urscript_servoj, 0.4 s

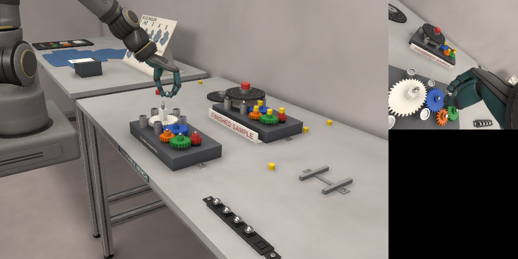R joints -53 -1 -58 134 -53 20 70, 438 -65 163, 0 -1 -100, 88 -48 0, 11, tips 13 26 105, 19 51 106, 4 48 105. Torso joints 576. Base. Camera 15 -911 457, 47 79 -40, 86 -52 0
servoj([-0.9297, -0.0262, -1.0080, 2.3368, -0.9238, 0.3486, 1.2228])
rq_move(222)
set_thumb([0.013, 0.026, 0.105])
set_index([0.019, 0.051, 0.106])
set_middle([0.004, 0.048, 0.105])
set_torso([0.576])
set_base([0.000, 0.000, 0.0000])

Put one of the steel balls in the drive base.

servoj([-1.0365, 0.1337, -0.8097, 2.2878, -0.9075, 0.4177, 1.5309])
rq_move(255)
set_thumb([0.014, 0.036, 0.102])
set_index([0.018, 0.042, 0.103])
set_middle([0.004, 0.046, 0.105])
